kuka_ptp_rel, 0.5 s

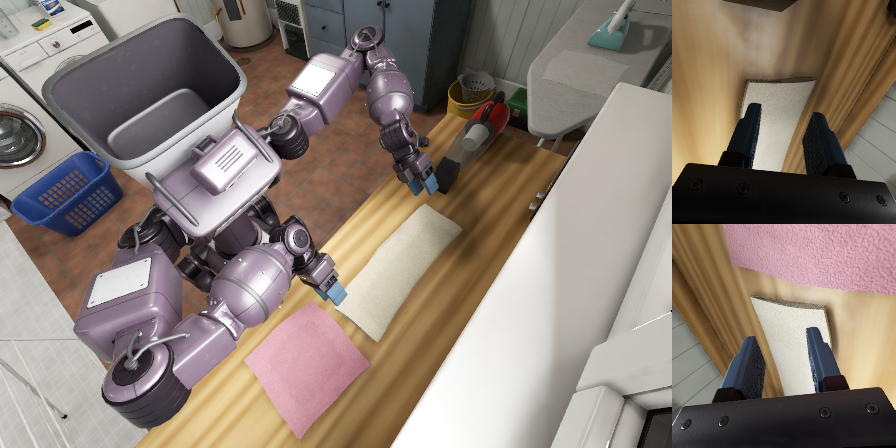R joints 141 56 -91 133 -115 87 21, 620 -30 85, 61 -1 -79, -79 -1 -61, 43. L joints 121 118 -85 139 68 -56 150, 624 370 86, 61 0 -79, 79 0 61, 43. Torso joints 78. Camera 879 -204 820, -43 37 -82, 76 64 -11

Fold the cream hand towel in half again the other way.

R: PTP_REL {A1 1.33, A2 1.78, A3 5.02, A4 -12.27, A5 23.95, A6 -2.64, A7 -16.47}
R: GRIP(53.7)
L: PTP_REL {A1 3.49, A2 -7.82, A3 5.42, A4 -12.55, A5 23.16, A6 -18.26, A7 -12.81}
L: GRIP(54.2)
